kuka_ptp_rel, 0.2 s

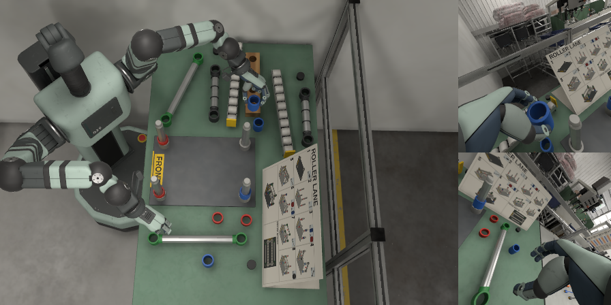R joints 148 23 54 96 52 -20 -29, 539 -103 243, 0 0 -100, 97 26 0, 54, tips 13 6 105, 20 73 106, 5 72 106, -9 34 55. L joints 157 -9 -68 117 -59 -10 31, 447 397 246, 32 -37 -87, -76 -65 0, 33, tips 13 -17 104, 20 -63 105, 5 -62 105, -9 -36 47. Torso joints 654. Base. Camera 914 -200 1656, -26 27 -93, 69 72 2

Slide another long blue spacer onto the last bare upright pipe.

R: PTP_REL {A1 0.06, A2 0.00, A3 0.04, A4 0.08, A5 0.04, A6 0.01, A7 0.07}
L: PTP_REL {A1 -0.17, A2 -1.79, A3 3.07, A4 -0.63, A5 -0.95, A6 0.07, A7 0.64}
L: GRIP(18.4)
